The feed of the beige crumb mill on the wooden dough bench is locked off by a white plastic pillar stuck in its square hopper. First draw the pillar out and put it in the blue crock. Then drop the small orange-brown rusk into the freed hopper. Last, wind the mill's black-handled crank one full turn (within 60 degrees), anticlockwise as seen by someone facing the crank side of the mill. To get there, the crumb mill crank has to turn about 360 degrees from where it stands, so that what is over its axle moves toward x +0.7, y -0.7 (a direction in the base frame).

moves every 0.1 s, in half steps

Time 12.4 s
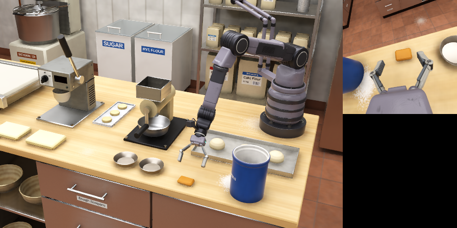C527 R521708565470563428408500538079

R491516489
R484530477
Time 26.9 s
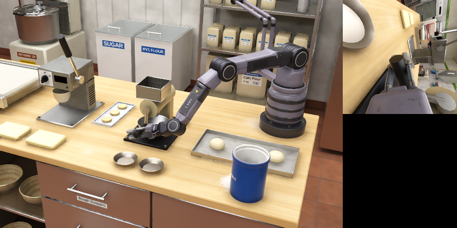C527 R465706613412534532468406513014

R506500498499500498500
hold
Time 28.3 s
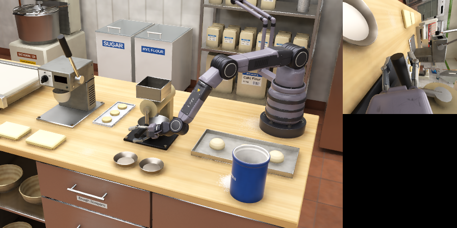C527 R468705611412535531467406513040

R560474479
R571466472500500500516
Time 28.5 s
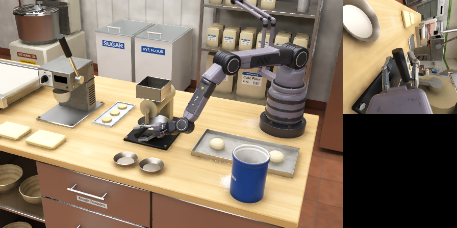C527 R474703609412535531467406513040

R570454470
R565444470500502500540
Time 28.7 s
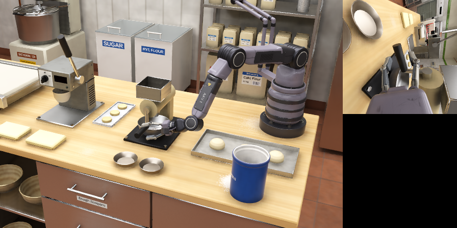C527 R482698606412535531467406513046

R557436469500502500540
R545438472500500500539
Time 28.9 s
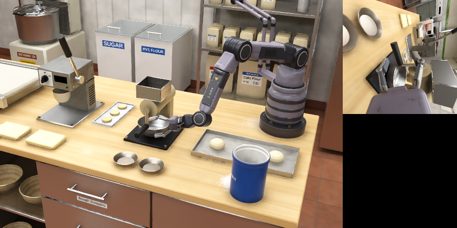C527 R489691602412535531467406514062

R534450477
R522468484
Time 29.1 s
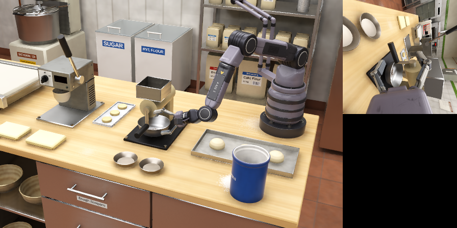C527 R492685600412535531468406513079

R508486494
hold
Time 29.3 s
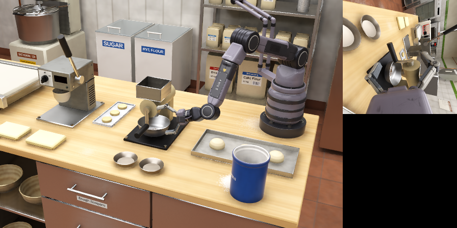C527 R494683599412535531467406513092

R500500500
hold
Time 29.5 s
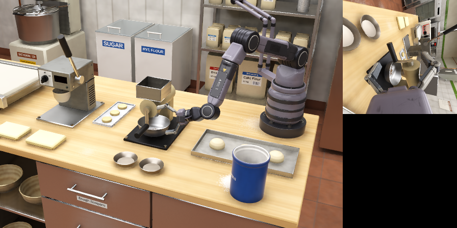C527 R494683599412535531467406513092

hold
hold
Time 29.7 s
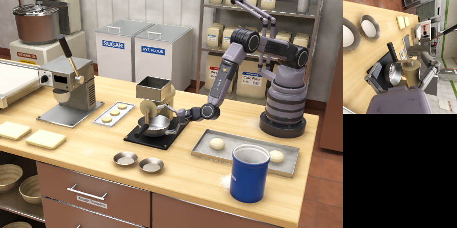C527 R494683599412535531467406513092

hold
hold
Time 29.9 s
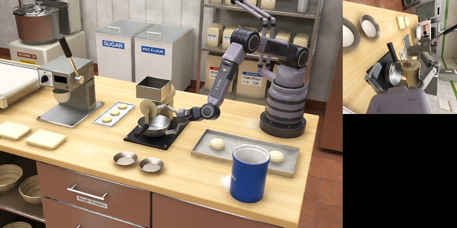C527 R494683599412535531467406513092

hold
hold
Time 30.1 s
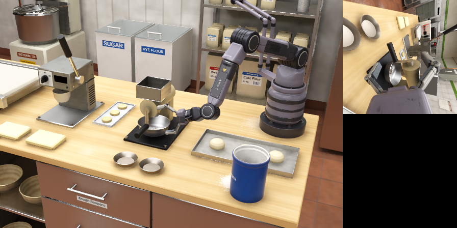C527 R494683599412535531467406513092

done
